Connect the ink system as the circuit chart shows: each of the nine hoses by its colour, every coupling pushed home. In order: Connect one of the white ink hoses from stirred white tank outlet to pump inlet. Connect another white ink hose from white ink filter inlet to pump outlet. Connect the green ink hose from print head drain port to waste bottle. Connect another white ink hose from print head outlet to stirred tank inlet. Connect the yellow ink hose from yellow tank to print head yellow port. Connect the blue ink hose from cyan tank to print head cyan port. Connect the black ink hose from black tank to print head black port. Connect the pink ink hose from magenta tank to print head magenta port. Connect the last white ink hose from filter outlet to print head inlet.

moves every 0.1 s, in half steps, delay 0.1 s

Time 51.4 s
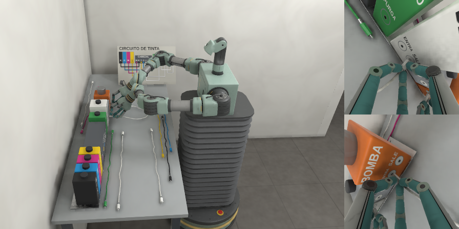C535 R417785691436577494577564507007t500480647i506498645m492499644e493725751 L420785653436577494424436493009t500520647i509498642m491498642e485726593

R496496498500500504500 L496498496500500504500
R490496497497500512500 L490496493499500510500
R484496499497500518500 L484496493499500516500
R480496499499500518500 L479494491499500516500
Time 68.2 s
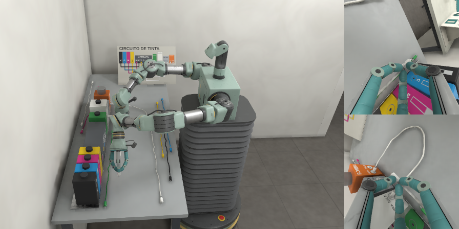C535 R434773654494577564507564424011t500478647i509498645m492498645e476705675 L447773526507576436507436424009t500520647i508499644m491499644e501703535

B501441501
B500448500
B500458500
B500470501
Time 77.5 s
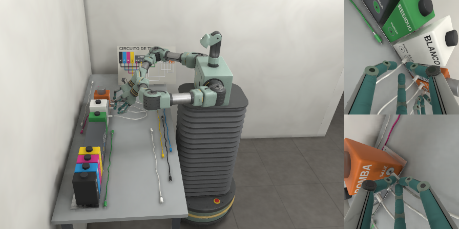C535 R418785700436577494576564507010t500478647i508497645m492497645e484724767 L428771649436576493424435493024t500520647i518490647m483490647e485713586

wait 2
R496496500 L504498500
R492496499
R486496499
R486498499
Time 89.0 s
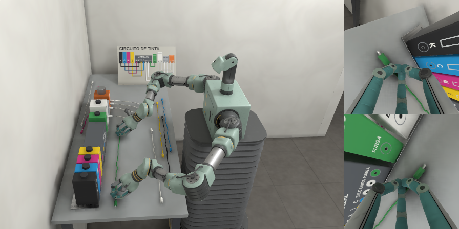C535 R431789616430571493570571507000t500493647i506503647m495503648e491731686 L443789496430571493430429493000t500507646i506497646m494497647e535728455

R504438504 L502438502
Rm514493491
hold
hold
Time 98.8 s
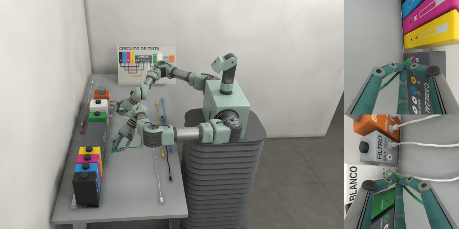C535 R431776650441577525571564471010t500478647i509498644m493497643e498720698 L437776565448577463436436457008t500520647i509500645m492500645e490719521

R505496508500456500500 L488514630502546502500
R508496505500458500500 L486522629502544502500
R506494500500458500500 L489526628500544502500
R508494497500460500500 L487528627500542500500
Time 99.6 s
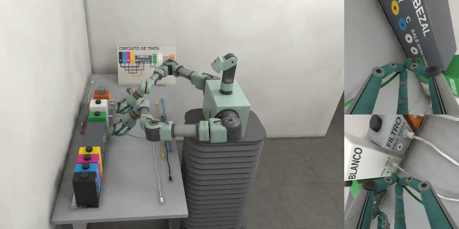C535 R431776650436577495577564507010t500478647i509498644m493497643e509722710 L430784609436577492424436491008t500520647i509500645m492500645e491731547

R475498492 L471502512
R484498495500498502500
Ri486497493m513497493
Ri486496493m513496493 L504496498500500502500
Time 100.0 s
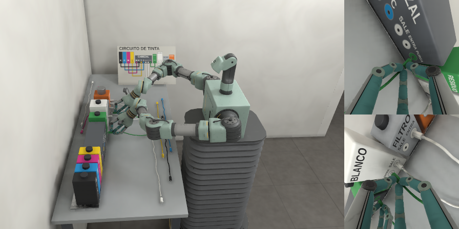C535 R428776649436577494576564508010t500478647i509498644m493497643e508722709 L427785610437577494423436492008t500520647i509500645m492500645e491731549

Ri486495493m514495492
R504496498
hold
Ri486496493m514496493 L502498496
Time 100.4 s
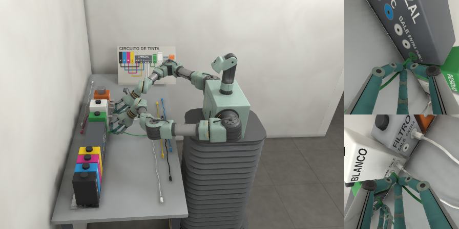C535 R428776649436576494576564508011t500478647i509496645m493495643e508722709 L427785610436577494424436493008t500520647i509500645m492500645e491731549

L502498494
hold
hold
hold
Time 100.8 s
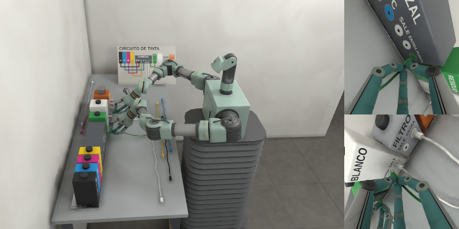C535 R428776649436576494576564508012t500478647i509495645m494494644e508722709 L427785610436577494424436493008t500520647i509500645m492500645e491731549

L498496496
L492496495
L488496495
L488496497
L492496497
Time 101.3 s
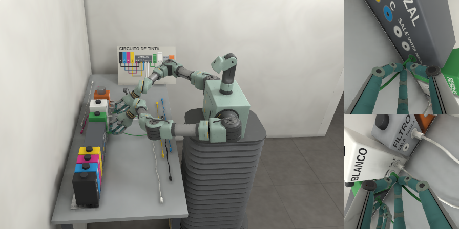C535 R428776649436576494576564508012t500478647i509495645m494494644e508722709 L425785610436577494424436493008t500520647i509500645m492500645e491731549

hold
hold
hold
L490496493499500508500
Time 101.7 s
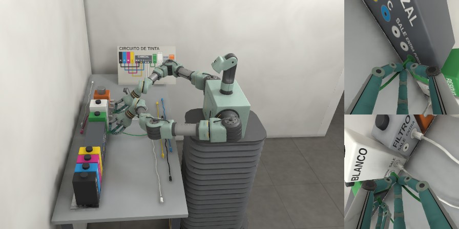C535 R428776649436576494576565508012t500478647i509495645m494494644e508722709 L425785610436577494424436493008t500520647i508499645m492500645e492731549

L485496491499500516500
L479494490499500518500
L475494488499500516500
hold
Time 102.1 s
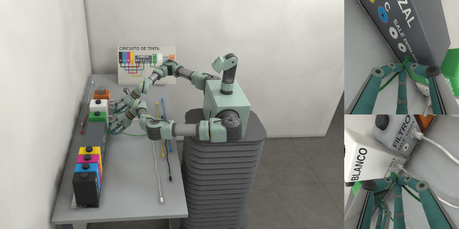C535 R429776649436576494576565508012t500478647i509495645m494494644e508722709 L423784610430572494429430493008t500520647i508497645m492498645e492732549

hold
L487498491498498504500
L487498491498498504500
hold
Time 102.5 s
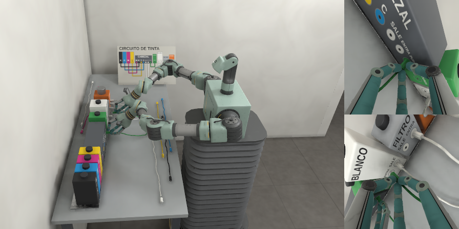C535 R429776649436576494576565508012t500478647i509495645m494494644e508722709 L422784610429571494430429494009t500520647i509496645m493496645e492732549

L491498491i504497500m495496500
R500498496 L503496492i511493501m487492501
L521488493500498500500i513492501m486491501
R502496494 L540464499500500494500m487492502
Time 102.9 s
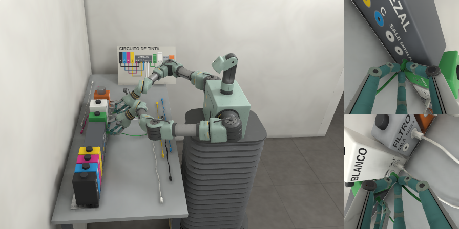C535 R428776649436577494576564508012t500478647i509495645m494494644e508722709 L423784609429570493430429493025t500520647i518490646m482489646e492732548

R507494490500500500500 L550436500501500488500i502498501m497498501
R508496471 L549422488501500486500i498501500m502501500
R506500444 L542432471501500486500i497502500m504503500
R504506420 L530454448501500490500
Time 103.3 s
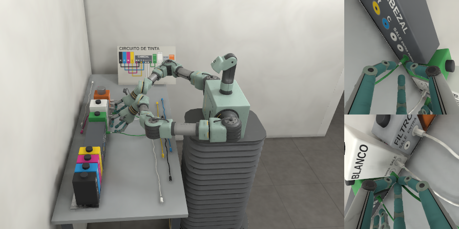C535 R429776645436577494576564508012t500478647i509495645m494494644e505722707 L430773608434575493425434493026t500520647i518489646m481489646e490725544

R501510408 L517478427
R502510418 L512492413
R503510436 L511494405
R503520458 L513494407
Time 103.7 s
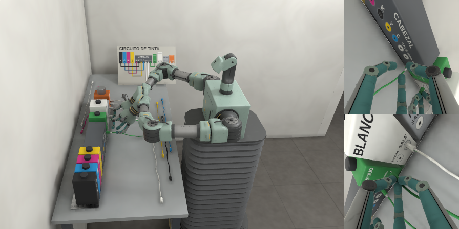C535 R428779630436577494576564508012t500478647i509495645m494494644e498724697 L433771592436576494424435493024t500520647i518490646m482490647e489723530

R500532472 L514496419
R489536483 L510498441
R481528489 L507498462
R482514495 L503498480
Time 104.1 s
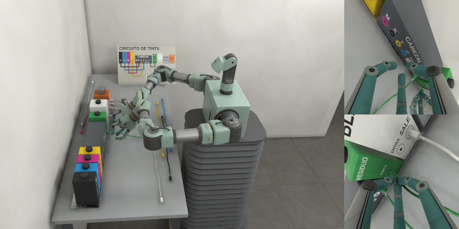C535 R426784628436577494576564508012t500478647i509495645m494494644e495728694 L434771583436576494424435493024t500520647i518490646m482490647e490723519

hold
R500498498
hold
hold
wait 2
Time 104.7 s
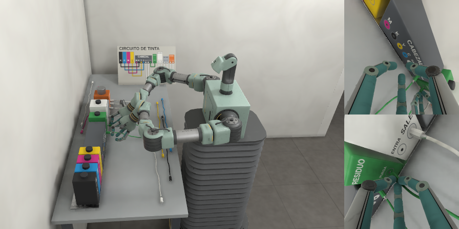C535 R425785628436577494576564508012t500478647i509495645m494494644e495728693 L434771582436577493424436493024t500520647i518490646m482490647e491723518

R502496496
hold
R504496496
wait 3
R498498498
R494498496
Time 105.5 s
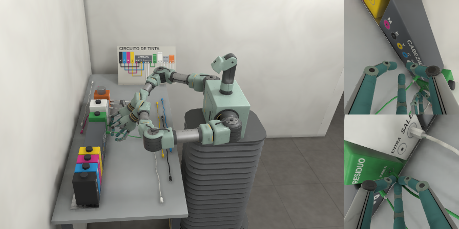C535 R425785627436577494576564508012t500478647i509495645m494494644e495728693 L434771582436577493424436493024t500520647i518490646m482490647e491723518

R490498495
R490496497
R490496497
hold
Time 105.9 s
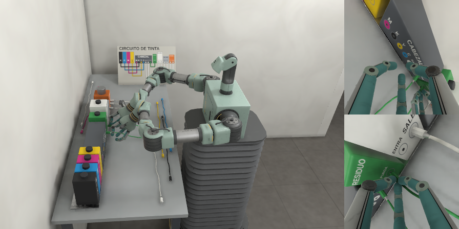C535 R424785627436577494576564508011t500478647i509495645m494494644e494728692 L434771582436576493424436493024t500520647i518490646m482490647e491723518

R496496498
hold
Ri486496493
R496496500
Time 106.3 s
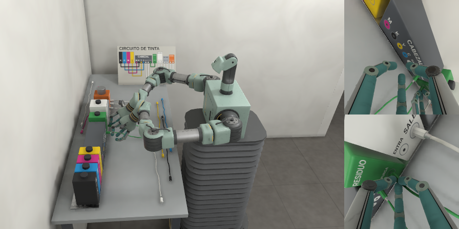C535 R424785627436577494576564508010t500478647i508495645m494495644e494728692 L434771582436576493424436493024t500520647i518490646m482490647e491723518

R492496499499500508500i486495493
R488496499499500516500
R484496499499500518500i486495492m513495491
R480494499499500518500
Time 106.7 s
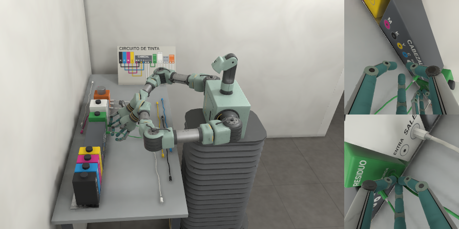C535 R423785627431572493572569507009t500478647i508495646m494496645e495730692 L434771582436576493424436493024t500520647i518490646m482490647e491723518

hold
R486496497
hold
hold
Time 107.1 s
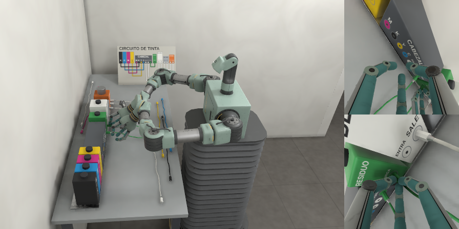C535 R422785627429570493570571507009t500478647i508496645m493497645e495731693 L434771582436576493424436493024t500520647i518490646m482490647e491723518

R502492500t500504500i500507499m498506500
R518486501500500500500t500502500i512517501m485514502
R532464500500500494500i515519501m483516502
R546440501501500488500i516517501m486514502
R548418502501500486500i505504501m497504501
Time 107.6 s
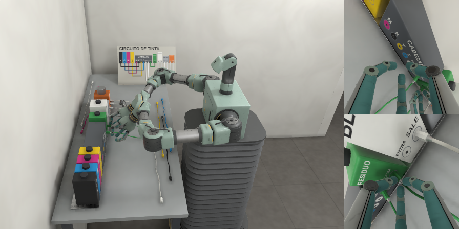C535 R425782627430571493571570507024t500481647i517511646m482509646e496728695 L433771582436577493424436493024t500520647i518490646m482490647e491723518

R544420503501500486500i498498500m503499500
R528444500
R514472499502500494500i497497500
hold
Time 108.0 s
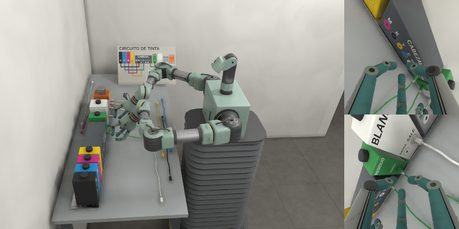C535 R431771628435576493576565507025t500480647i518511646m482511646e497721696 L434771582436576493424435493024t500520647i518490646m482490647e491723518

R502496498
hold
hold
R504486498e498490498 L504486498e500494502
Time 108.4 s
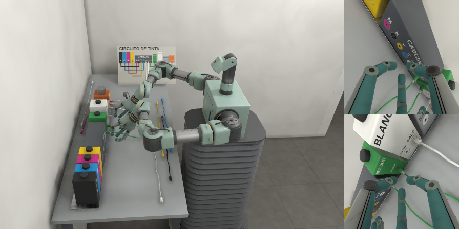C535 R431771628436577494576564508024t500480647i518511646m483510646e496720696 L434771582436577493424436493024t500520647i518490646m482490647e491723518

R502472498e498476498 L504472498e500478502
R502452498e498458498 L502452498e500460502
R502438498e498446498 L502438498e500446502
R504434498e498442498 L504434498e500442502
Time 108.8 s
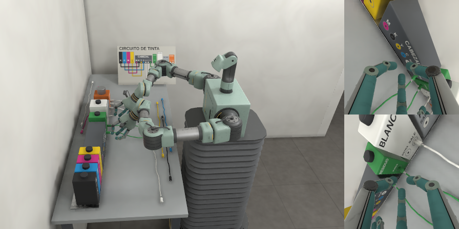C535 R431764628436577494576564508024t500480647i518511646m483510646e496714696 L434765582436576493424436493024t500520647i518490646m482490647e491717518

R502434498e498442498 L504434498e500442502
R502438498e498444496 L504438498e500444502
R502440498e498446496 L502440498e500448502
R502450496e498450496 L502450498e500454502
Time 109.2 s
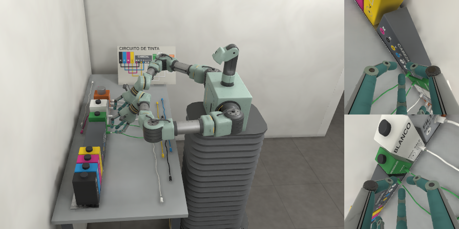C535 R431755628436577494576564508024t500480647i518511646m483510646e496704696 L434755582436576493424436493024t500520647i518490646m482490647e491706518

R504466496e498466496 L502468498e500468502
Le500484504
R504496498
hold
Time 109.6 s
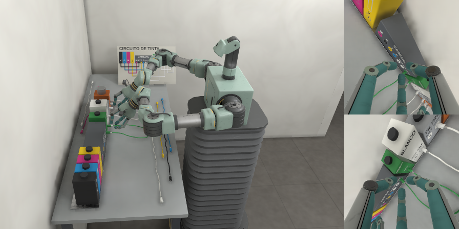C535 R432750628436577494576564508024t500480647i518511646m483510646e496699696 L434750582436577493424436493024t500520647i518490646m482490647e491702518

L502494498
hold
hold
R508500501500506500500 L513500483502494500500
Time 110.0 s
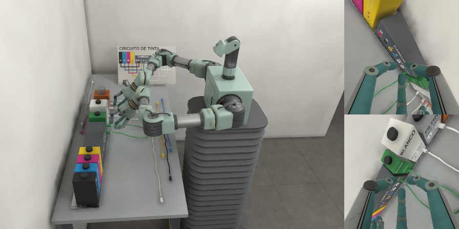C535 R431750628436577494576564508024t500480647i518511646m483510646e496699696 L434750582436576493424436493024t500520647i518490646m482490647e491701518

R518506505500516500500 L529506460502484500500
R529516510500526500500 L545516431500472500500
R539522515500536500500 L559520412500462500500
R545526515500540500500 L565524401500456500500
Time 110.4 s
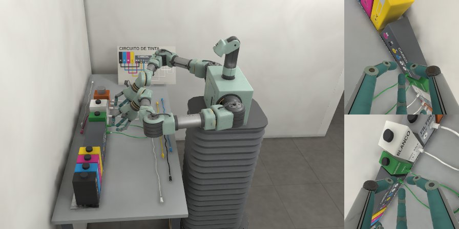C535 R434752630436577500577564500024t500480647i518511646m483510646e496700695 L439752575437576487425436485024t500520647i518490646m482490647e492701513

R545526515500544500500 L570526399500454500500
R547526512500544500500 L569526401500454500500
R548524508500544500500 L569526403500454498500
R548522506500544500500 L569522407498452498500
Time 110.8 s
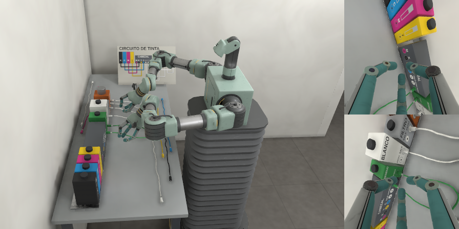C535 R443758633438577518574564478024t500480647i518511646m483510646e492700690 L452758556443576470433436463024t500520647i518490646m482490647e494697505

R548520502500544500500 L569520409498452498500
R548520500500544500500 L568520415498452500500
R550520498502544500500 L566522417500454500500e510482479
R550522496502544500500 L564522420500454500500e510488479
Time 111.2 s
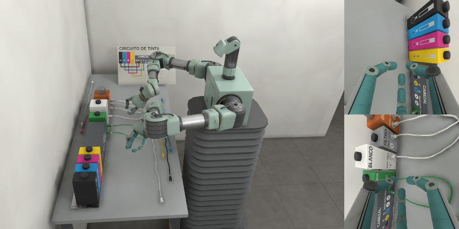C535 R450761634444577531567564462024t500480647i518511646m483510646e488698682 L462761542452576457444436448024t500520647i518490646m482490647e495691501

R551520492500544500500 L564522422500454498500e510488477
R551520488500544500500 L564520424500454498500e509486481
R551518486500544500500 L563518428500454500500e512490475
R553522484500544498500 L565522433500454500500
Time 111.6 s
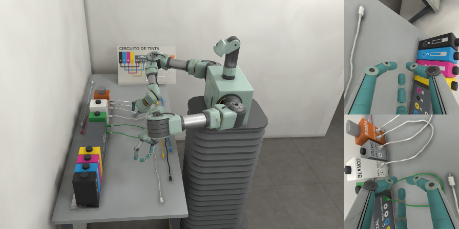C535 R458765633453577544555564447024t500480647i518511646m483510646e483693670 L473765528466577446459436435024t500520647i518490646m482490647e497688497

R553522482500544498500 L563522434500452500500
R554518480500544500500 L561518438498452498500
R554518476500544500500 L561520440498454498500
R554522474500544500500 L560522444500454500500
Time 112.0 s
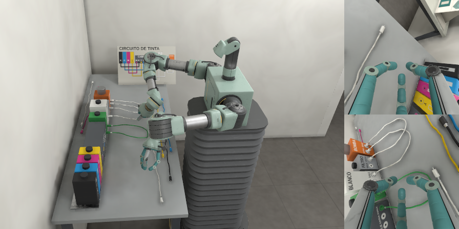C535 R467769630466577555540564435024t500480647i518511646m483510646e480690657 L483769517482577438478436426024t500520647i518490646m482490647e499688493

R554522470500544500500 L560524446500454500500
R555526468500542500500 L558526450500454500500
R555530466500542500500 L558528454500454500500e519524463
R546540471500534498500e497534456 L547538463500464500500e514534471
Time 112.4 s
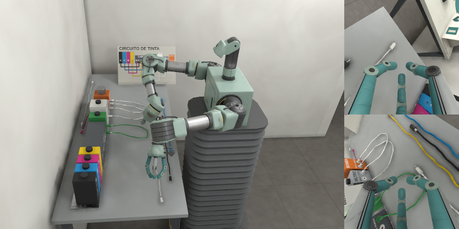C535 R477774625481576562522564427024t500480647i518511646m483510646e478691645 L494774508499577436499436423024t500520647i518490646m482490647e502689488

R529548482500524498500e498550474 L532548476500476500500e509548481
R517546493 L517544489
L508528499
L502508502500498500500
